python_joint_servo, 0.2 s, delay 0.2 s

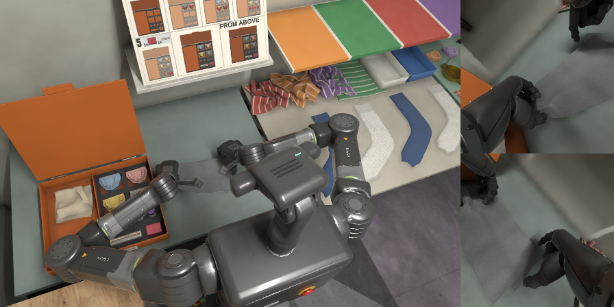R joints 80 34 -95 123 -146 78 -98, 428 -48 833, 3 0 -100, 97 24 3, 57, tips 15 -2 125, 15 96 125, 6 44 74, -10 40 66, -22 39 60. L joints 55 54 -71 128 29 -69 61, 428 154 818, 7 -2 -100, -96 26 -7, 35, tips 15 -21 125, 21 -72 126, 4 -72 126, -13 -72 121, -28 -74 109. Torso joints 251. Base. Camera -114 215 1901, 46 -23 -86, -34 -94 7
right.servo_j([1.390, 0.593, -1.657, 2.144, -2.545, 1.367, -1.715])
right.gripper.move(0.057)
right.move_thumb(0.015, -0.002, 0.125)
right.move_index(0.015, 0.096, 0.125)
right.move_middle(0.006, 0.044, 0.074)
right.move_ring(-0.010, 0.040, 0.066)
right.move_little(-0.022, 0.039, 0.060)
left.servo_j([0.959, 0.947, -1.247, 2.240, 0.502, -1.208, 1.056])
left.gripper.move(0.035)
left.move_thumb(0.015, -0.021, 0.125)
left.move_index(0.021, -0.072, 0.126)
left.move_middle(0.004, -0.072, 0.126)
left.move_ring(-0.013, -0.072, 0.121)
left.move_little(-0.028, -0.074, 0.109)
torso.move(0.251)
base.move(0.000, 0.000, 0.000)

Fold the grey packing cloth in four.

right.servo_j([1.396, 0.605, -1.664, 2.161, -2.538, 1.327, -1.761])
right.gripper.move(0.050)
right.move_thumb(0.015, 0.004, 0.125)
right.move_index(0.015, 0.088, 0.125)
right.move_ring(-0.010, 0.040, 0.065)
right.move_little(-0.021, 0.039, 0.060)
left.servo_j([0.953, 0.946, -1.250, 2.237, 0.491, -1.202, 1.060])
left.move_thumb(0.016, -0.022, 0.124)
